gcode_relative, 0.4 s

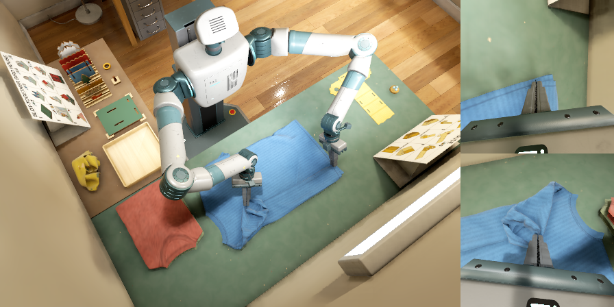R 594 -183 30, 45 -27 -85, -51 -86 0, 3. L 671 283 26, 50 0 -86, 86 0 50, 2. Base. Camera 794 -418 1452, -29 20 -94, 55 83 1

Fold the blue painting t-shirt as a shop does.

T1 G91 G1 X-1.0 Y0.0 Z3.2 A0.0 B0.0 C0.0 S21.7
T2 G91 G1 X-2.1 Y-0.1 Z4.8 A-0.1 B0.1 C0.0 S22.5
